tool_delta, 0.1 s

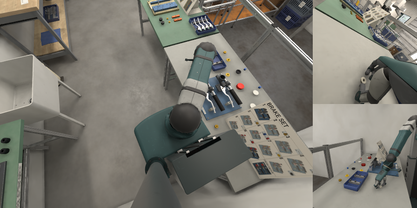R 344 930 772, 0 100 0, 36 0 93, 18, tips 17 24 106, 17 70 108, 6 44 74. Base. Head -25 68. Camera 928, 0 93 37, 100 0 0

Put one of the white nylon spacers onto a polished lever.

R500500501500500500501t500500500i500500499m501500500 B500500500
